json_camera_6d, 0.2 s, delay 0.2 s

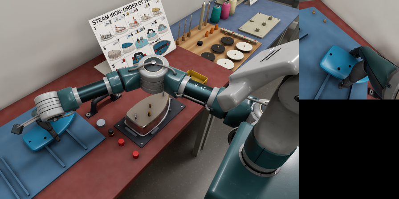R -376 111 830, 0 69 73, -75 -48 46, 96, tips 15 -15 122, 21 104 125, 4 105 125, -12 105 122, -28 103 103. Base. Camera 707, 0 -69 -72
{"arm": {"position": [-0.376, 0.111, 0.830], "rotation": [-0.666, 0.540, -0.515, -0.746, -0.484, 0.457], "gripper": 0.096, "thumb": [0.015, -0.015, 0.122], "index": [0.021, 0.104, 0.125], "middle": [0.004, 0.105, 0.125], "ring": [-0.012, 0.105, 0.122], "little": [-0.028, 0.103, 0.103]}, "base": [0.000, 0.000, 0.000]}

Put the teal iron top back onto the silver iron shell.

{"arm": {"position": [-0.376, 0.111, 0.830], "rotation": [-0.666, 0.540, -0.515, -0.746, -0.484, 0.457], "gripper": 0.082, "thumb": [0.015, -0.008, 0.124], "index": [0.021, 0.102, 0.125], "middle": [0.004, 0.096, 0.125], "ring": [-0.012, 0.097, 0.122], "little": [-0.028, 0.103, 0.103]}, "base": [0.000, 0.000, 0.000]}
